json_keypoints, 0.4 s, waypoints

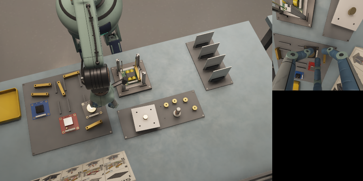R 503 -56 111, -7 3 -100, 95 -31 -7, 26, tips 0 -21 147, 18 11 147, -18 10 147. Base. Camera 934 -64 1136, -39 12 -91, 29 96 0
{"arm": {"points": [511.8, -59.2, 231.1, 481.7, -48.9, 113.1, 525.0, -63.2, 109.7], "thumb": [0.0, -21.0, 146.7], "index": [18.0, 10.6, 146.7], "middle": [-18.0, 10.3, 146.8]}, "base": [0.0, 0.0, 0.000]}

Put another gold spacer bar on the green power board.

{"arm": {"points": [564.5, -121.7, 162.4, 531.8, -128.2, 44.9, 576.4, -119.5, 40.8], "thumb": [0.0, -23.0, 146.7], "index": [20.1, 11.7, 146.7], "middle": [-20.0, 11.3, 146.9]}, "base": [-0.1, 0.1, 0.000]}
